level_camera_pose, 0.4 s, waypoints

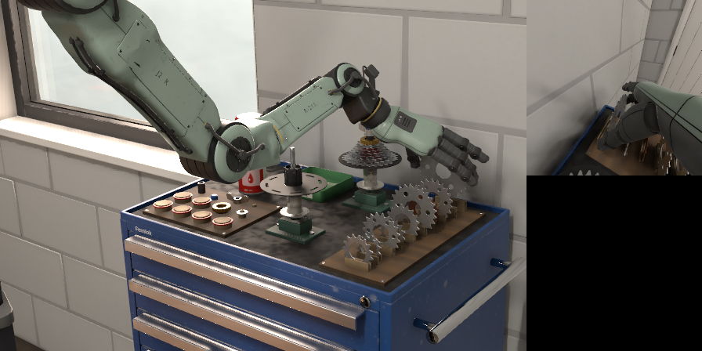R 309 554 1616, 29 84 45, 85 -1 -52, 115, tips 25 24 153, 34 167 122, 4 152 145, -20 160 130. Base. Camera 656, -2 33 94, 100 5 0
R577639654529584545585499448115t500500500i500500500m500500500r500500500 B500500500

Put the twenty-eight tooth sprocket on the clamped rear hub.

R576621653528585544587497451103t500510500m501492504
